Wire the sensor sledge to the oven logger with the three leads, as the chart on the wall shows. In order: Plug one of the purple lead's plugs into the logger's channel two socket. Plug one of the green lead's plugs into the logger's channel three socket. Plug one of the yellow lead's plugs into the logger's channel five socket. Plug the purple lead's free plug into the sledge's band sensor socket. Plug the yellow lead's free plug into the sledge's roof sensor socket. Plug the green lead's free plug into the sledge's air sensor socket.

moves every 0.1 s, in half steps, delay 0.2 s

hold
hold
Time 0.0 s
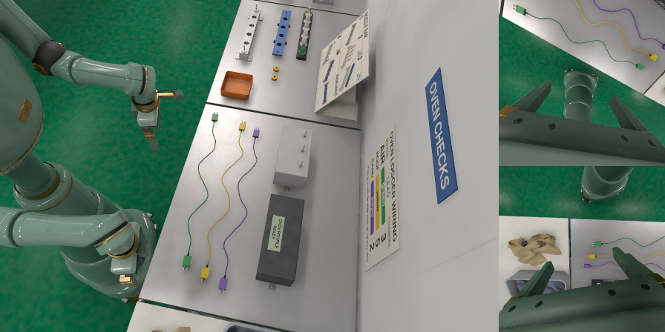C560 R435715306504600499495501600110e363666313 L436709398501600499503499400110e370661427

Le507498517
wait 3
R498498499 L498498499
hold
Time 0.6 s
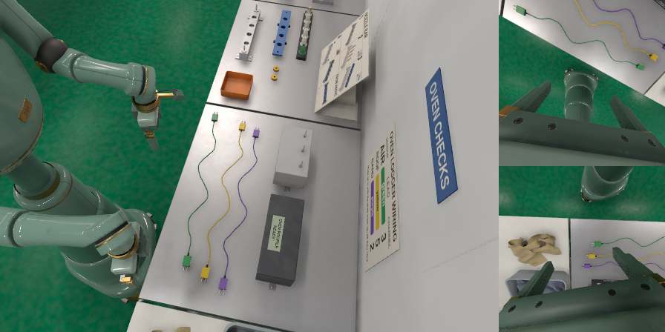C560 R435715306504600499495501600110e363666313 L436709398501600499503499400110e371660429

hold
B501500499
B504498494
B509494486
B514490478
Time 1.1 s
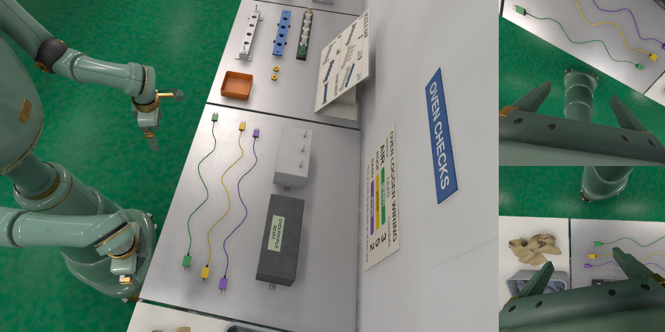C560 R435715306504600499495501600110e363666313 L436709397501600499502499400110e371660429

B518487471
B522485466
B525484462
B526483460
B525483461
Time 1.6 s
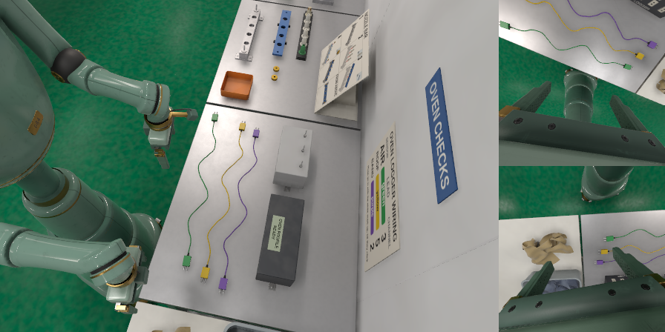C560 R437715289504600499505501600110e365666305 L447709380501600499492499400110e384660420

B523484464
B521486468
B517488473
B512492482
B507496491
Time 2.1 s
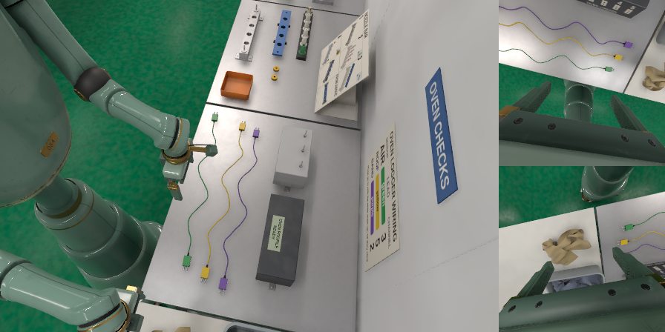C560 R437715267503600498519501598110e368666293 L460709356501600499478499402110e403660404

hold
hold
hold
hold
hold
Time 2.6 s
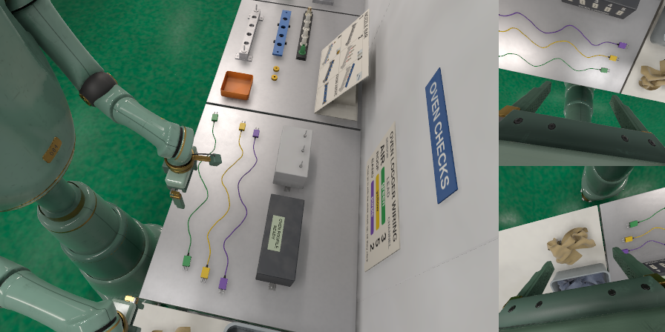C560 R437715264503600498522501598110e369666290 L462709352501600499476499403110e408660400

hold
hold
hold
R518484513500484500460 L508480497493504501460
R537470525500468500460 L518460491485508504460
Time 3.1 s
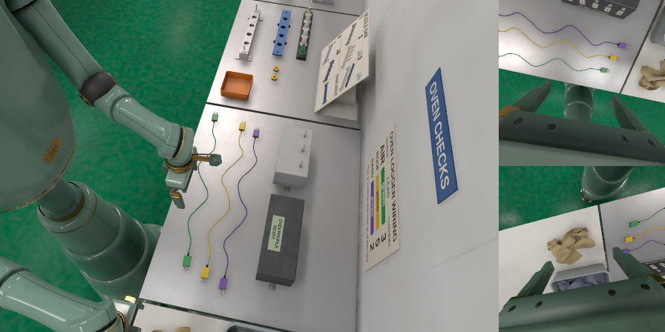C560 R437715264503600498521501598110e369666290 L462709352501600499476499403110e408660400

R542464532500462500460 L523450489482510505460
R541462531500462500500 L523450489480510504460
R541462531500464500500 L520448490480510504466
R540464533500464500500 L520448492480510504500
R540464533500462500460 L520446490480510504500
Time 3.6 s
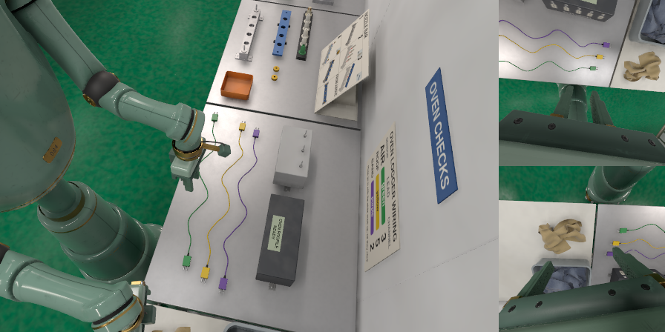C560 R446706271504600499491501600098e376664290 L467697349497599484469484406028e411659398

R539464530500462500472 L523444489480512504500e529482496
R541464531500464500500 L523448489480512504500e539480512
R542464533500464500500 L522446491480510504500e544478519
R540464533500462500500 L522446491480510504500e545476526
R538464532500462500500 L520446490480510506500e546472524
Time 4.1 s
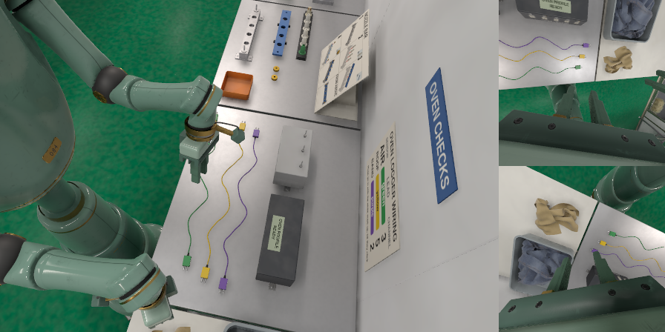C560 R457697280504600500457501590042e387660292 L473682346491594466460465415028e418654398

R538464532500464500500 L520446492480510506500e544472528
R539464530500464500500 L520446492480510504500e540472524
R539464530500464500500 L520446492480512504500e533472509
R538462532501464498500 L520446492480510506500e529470500
R538462532501464498500 L520444492480510506500e528470498
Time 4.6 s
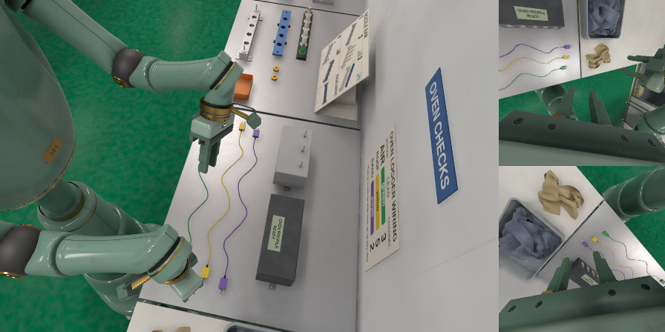C560 R468687289503600501428501569042e398653294 L478667343483585451454449428028e430647405

R539462530500462500500 L520442490480510504500e527468495
R540462528500462500500 L520444490480510504500e526466492
R542462529501464498500 L518446491480510504500
R539462530501464498500 L515454492483508503500
R534464530500466500500 L513464495488506503500
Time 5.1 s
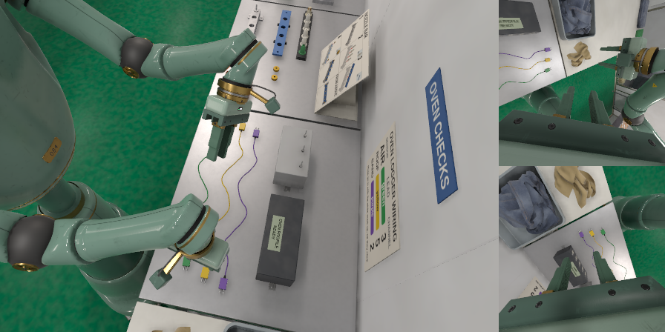C560 R479677297502600502408501539042e409644295 L484651341474573437450434444028e438638404

R520478519500480500500 L507480499493504501500
hold
hold
L496498498
hold
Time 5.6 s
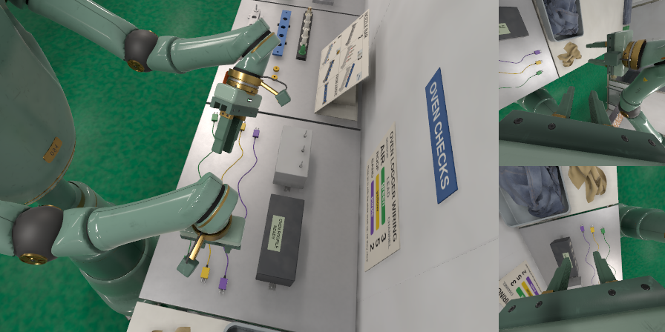C560 R485671302502600503402501520042e416635296 L486644340470568433449429452028e442632403

hold
L499502502e502500510
R500506500 L501508503e506502516
R500514500e501512498 L502514501e507508519
R500520500e500520500 L500520500e507514519
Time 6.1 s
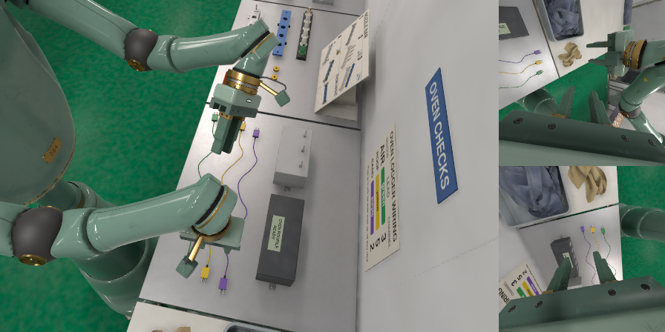C560 R485671302502600503402501521042e416635296 L486645340470568433448429451028e442632404

R500524500e501526503 L500524500e507520519
R499530502e500532504 L500528500e507526519
R499536502e500538504 L497534501e506532516
R498542499e499542502 L497540501e504536515
R498546499e498544499 L498548499e502538514
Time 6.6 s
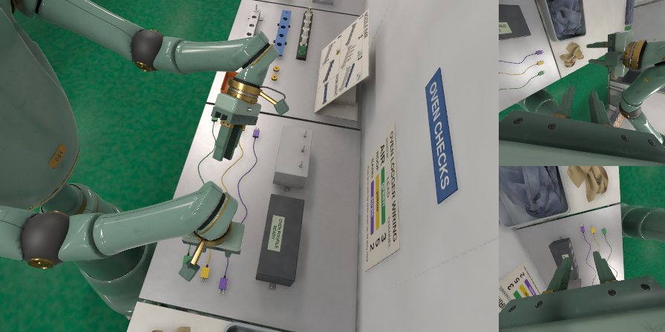C560 R485678302502600503402501521042e416642296 L487652340470568433449429451028e444637409

R500548500e498542499 L500550500e503538512
R500546500e499542502 L499546502e502538510
R498540499e499542502 L499538502e503536508
R497538501e499542502 L498536499e503536508
R499538502e501540503 L498536499e503536508
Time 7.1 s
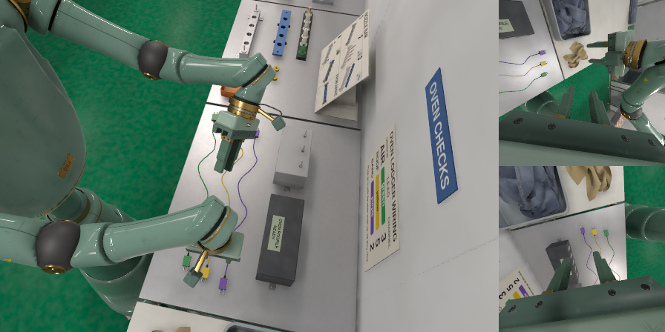C560 R485691302502600503402501521042e416653296 L487665340470568433449429451028e445647412

R500538500e501540503 L499540502e503538508
R500540500e499542502 L500542500e504538506
R499542502e499544502 L498542499e502538505
R497540501e499542502 L497538501e504538506
R498536499e501540503 L499536502e504536506
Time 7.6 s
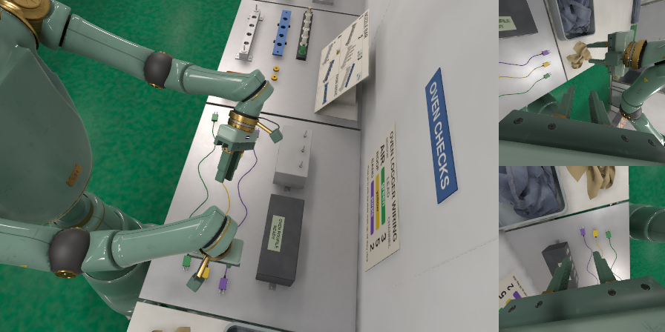C560 R485703302502600503402501521042e416665297 L487677340470568433449429451028e446657414

R498536499e501540503 L500536500e505536504
R500540500e501542503 L500540500e502538505
R499540502e501542503 L498540499e504540506
R499538502e501542503 L498538499e504538506
R500536500e501542503 L499538502e504538506
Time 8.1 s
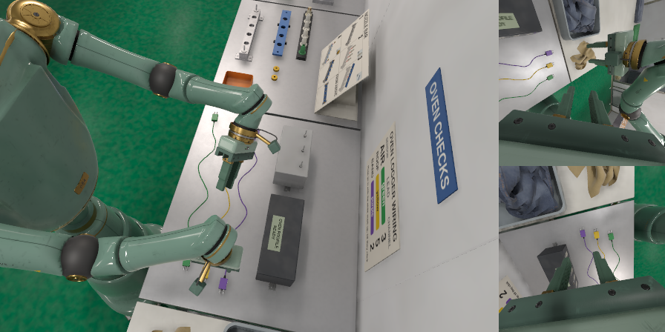C560 R485714302502600503402501521042e416676297 L487688340470568433448429451028e446668416

R498542499e501544503 L499542502e504540506
R498542499e501544503 L500540500e504540506
R500540500e501544503 L498538499e505540504
R500540500e501544503 L498540499e504540506
R498540499e501544503 L500540500e504540506
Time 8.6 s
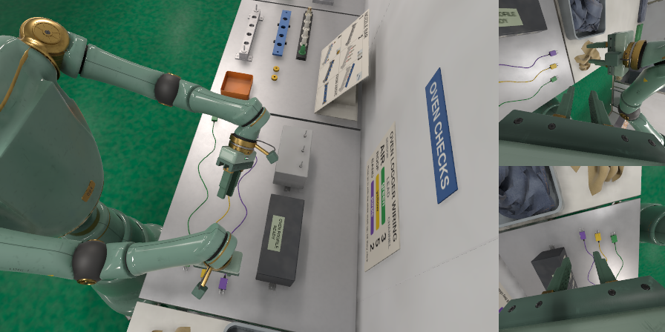C560 R485725302502600503402501521042e416689298 L487699340470568433449429451028e447679418

R497538501e502544505 L500538500e504540506
R499540502e502544505 L498540499e504540506
R500540500e502544505 L497542501e504540506
R498536499e502542505 L499538502e505538507
R498536499e504542506 L500534500e506536505
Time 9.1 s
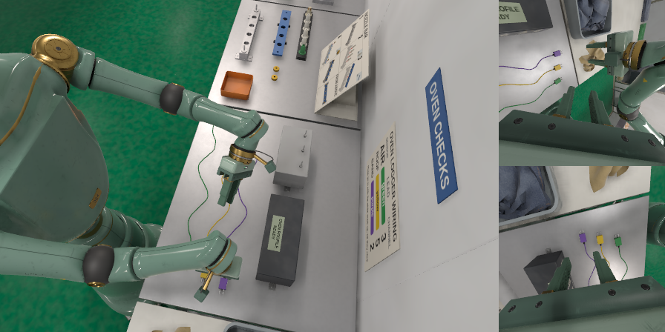C560 R485737302502600503402501521042e416701299 L486710340470568433449429451028e448690419

R499538502e504544506 L500538500e506538505
R500540500e504544506 L498540499e505540507
R500540500e503544508 L497538501e505540507
R497540501e503544508 L499538502e505540507
R497538501e503544508 L500536500e506538505
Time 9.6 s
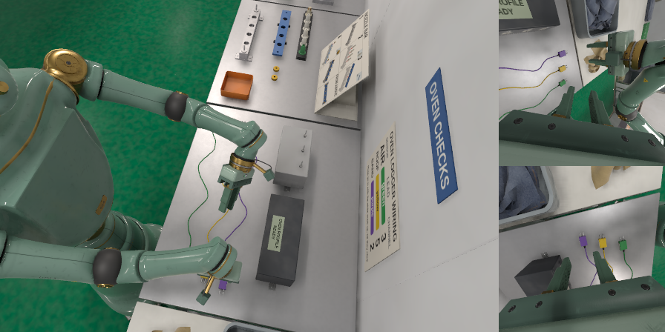C560 R485746302502600503402501521042e416713301 L487720340470568433449429451028e450701421

R498538499e503544508 L498538499e507538508
R500538500e505544509 L498540499e507538508
R500538500e504544511 L500540500e507540508
R500538500e505544513 L499538502e509538509
R498538499e504544515 L499536502e508538511
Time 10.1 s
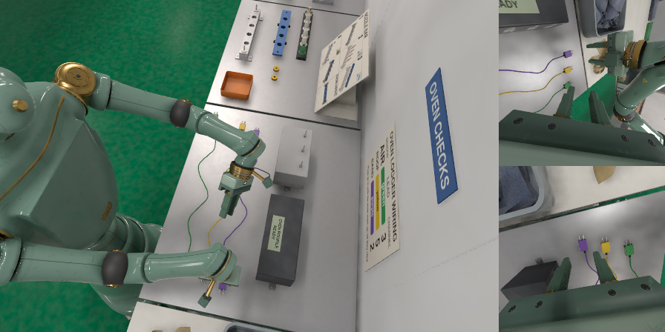C560 R485758302502600503402501521042e417725303 L487732340470568433449429451028e451712423

R497536501e505542518 L500534500e509536509
R499532502e506540520 L498532499e511534510
R500528500e508538524 L497528501e512532512
R500520500e507528521 L497520501e511524510
R497514501e504518515 L500514500e507514508
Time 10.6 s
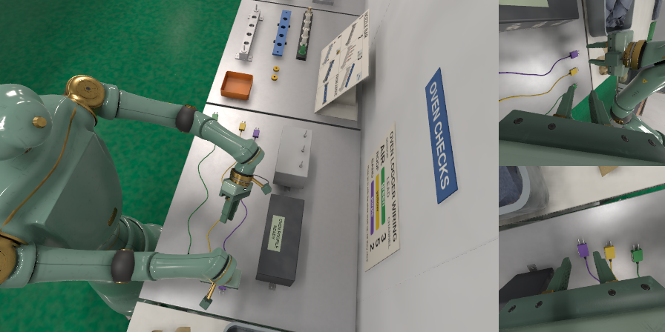C560 R485768302502600503402501521042e418738307 L487742340470568433449429451028e454722426

R498506499e502508510 L498508499e504504506
Re501502507 Le502500505
hold
L499500502
hold
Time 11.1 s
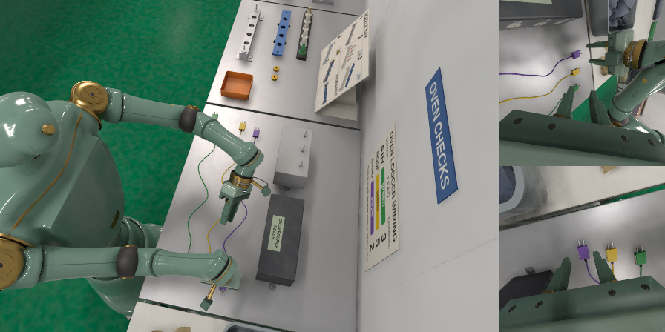C560 R485771302502600503402501521042e419742312 L486745340470568433448429451028e456725428

hold
R497528501
R497554501502498501500
R496558498
R496550498
R498536499
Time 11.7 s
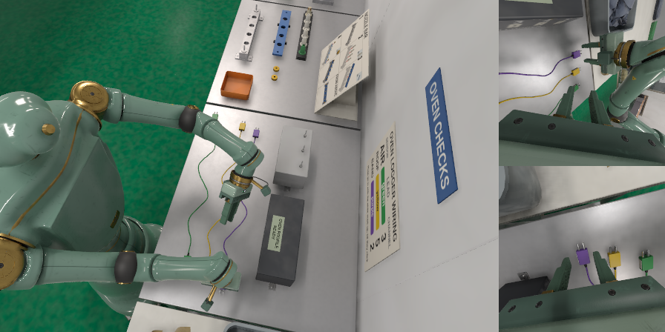C560 R485779302501600503402501520042e417745308 L486745340470568433449429451028e456725428

R497526501
R498514499
hold
hold
hold
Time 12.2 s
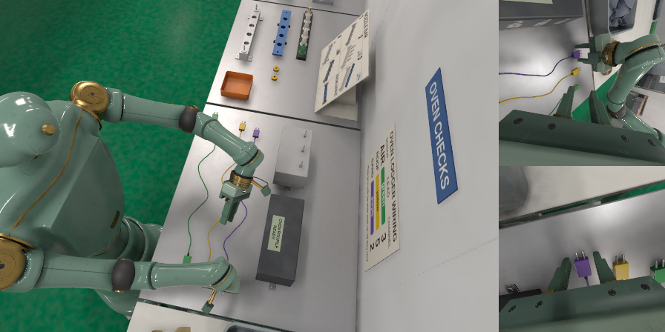C560 R484786301501600504402501520042e415748303 L486745340470568433449429451028e456725428

hold
R499500502500500500460
R499500502500500500460
R500498500500500500466
R498498499
R498494499501500498500
R501472503503498495500 L500502500
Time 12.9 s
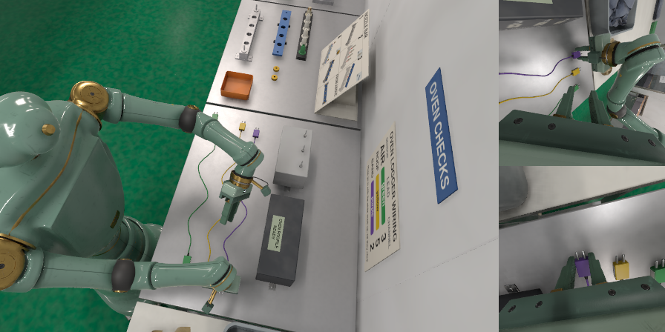C560 R484786302501600504402501520024e415748303 L486745340470568433449429451028e456725428

R503450504504492491500 L500506500
R503448508505484485500 L500508500
R505454513509480478500 L500508500
R505460522512476475500e482516482 L498510499
R505466531512476475500e481518471 L497510496
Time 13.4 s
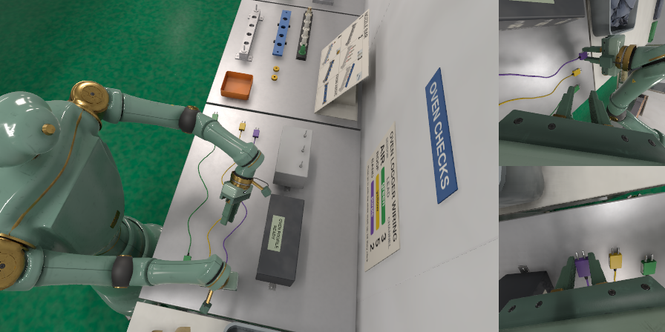C560 R485778302509599507401508514024e414748306 L487746340470568433449429451028e456726428

R503470539512476475500e482518464 L497510496
R504472542514476476500e483518467 L497508496
R503474544514474476500 L497506496
R503474544515474474500 L497506496
R503474544513476473500 L497504496
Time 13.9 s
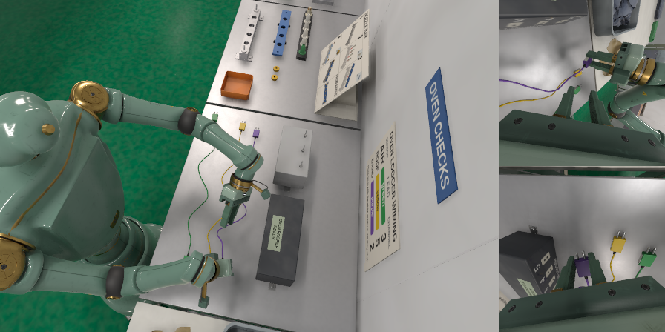C560 R486768312531592524406533492024e409753299 L486749339470568433449429451028e455727427

R502474546512476475500 L496504494
R504474546512476475500 L496504494
R503476548513476473500 L497504496
R502476547513476473500 L497504496
R502476543511478477500 L497504496
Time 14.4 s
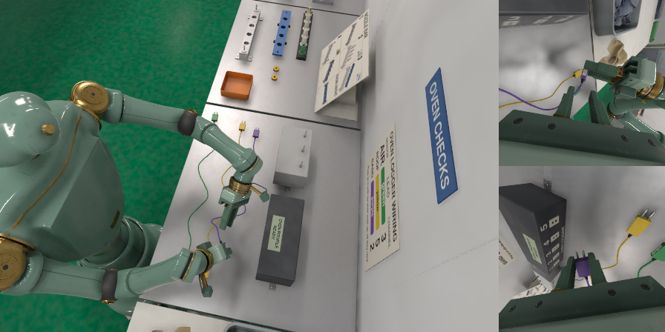C560 R487761325544579543421557476024e404756297 L486750338470568433449429451028e455728427

R501484525507486486500
R499494506504496495500e496502509
hold
hold
L494510490
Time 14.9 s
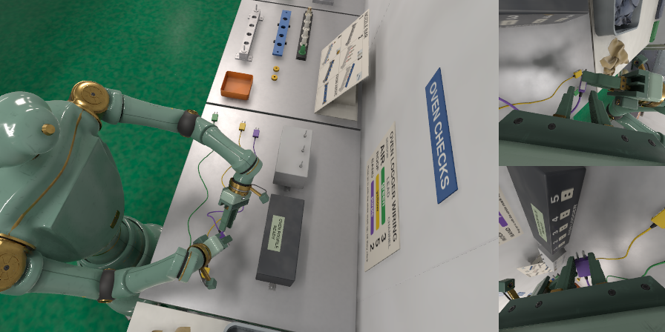C560 R488757332548568555434569472024e401758298 L486751337470568433449429451028e454728426

L489520477500498500500
L488524474
L489520477
L493516483
L494512488
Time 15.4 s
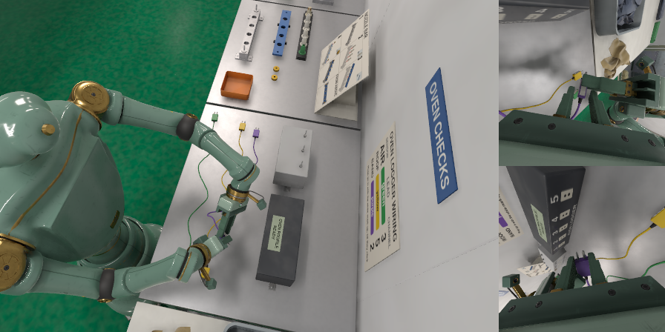C560 R488757332548569555433569472024e401758299 L484755333471568433449429451028e453731424

L496506494
hold
hold
L499500502500500500472
hold
hold
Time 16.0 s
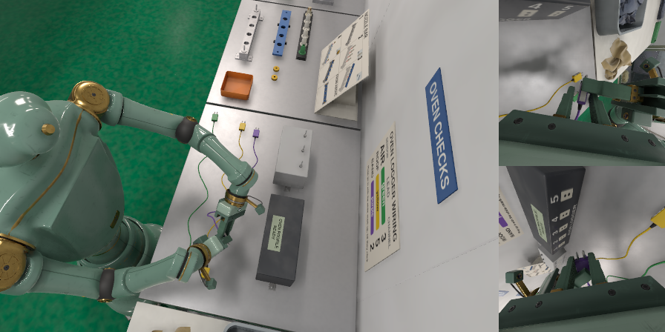C560 R488757332548569555433569472024e401758298 L483758331471568433449429451028e453732422

hold
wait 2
R500498500500500500518
hold
hold
R497500501 L498498499
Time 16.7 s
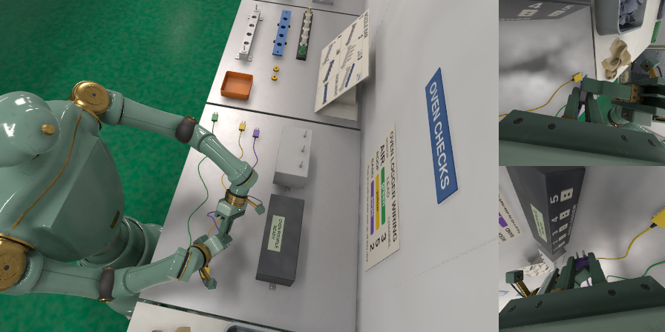C560 R488757332548569555433569472025e401758299 L483758331471568433449429451012e453732422

R490490493
R478474481
R472470475498504504500 L504500506504498497500
R468482478492510512500 L511506519509492491500
R468494483490514517500 L520510527511486486500
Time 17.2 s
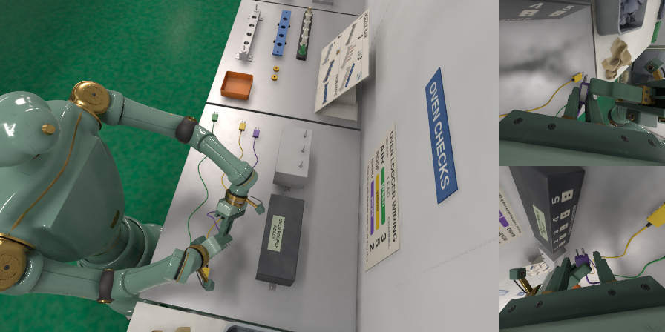C560 R486756331548569555433569472042e401758297 L483758331471568433449429451012e453732422

R468506489490514520500 L523512531515482483500
R466514488490516520500 L521510530519480480500
R465518490490516520500e497502507 L522510528519480480500
R466518492490516520500e498500499 L522512528519480480500
R470520494488516521500e503496475 L523512531519478480500
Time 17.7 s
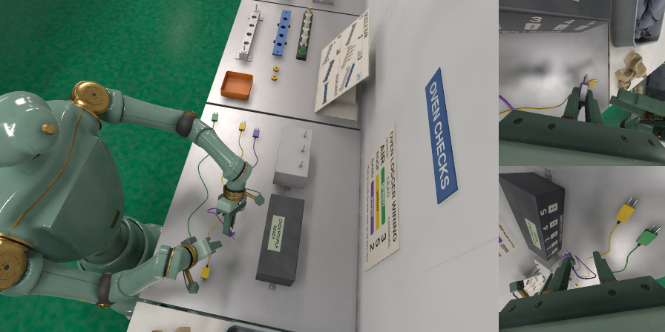C560 R477754325543579543421556476042e401758295 L488761338489579439448444436012e452731428

R470520494488516521500e508492455 L523512531519478480500
R469520491490514520500e509488444 L522514528519480480500
R468520493490514520500e513482435 L522514528519480480500
R468520493490516520500e520474432 L521514530519480480500
R468522493490516522500e521468433 L521514530519480480500
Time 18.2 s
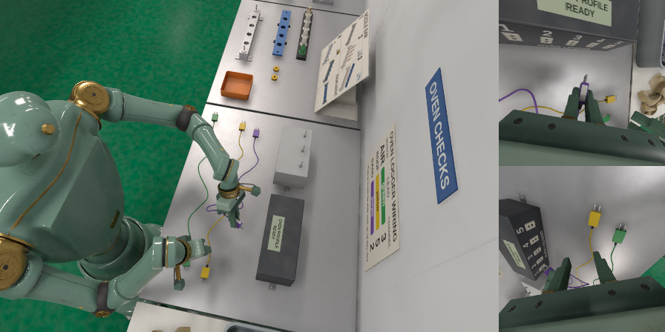C560 R468759323533590528409538484042e402757287 L496765346516588455454466418012e452730433

R467524495491514522500e521462437 L521516526519480480500
R470524494492514521500e522460444 L520518523519478478500
R472524493490516520500e523460451 L519522520519478478500
R473526491490516520500e524458460 L524528514515482483500
R475526492490516520500e522460468 L532536502510490489500
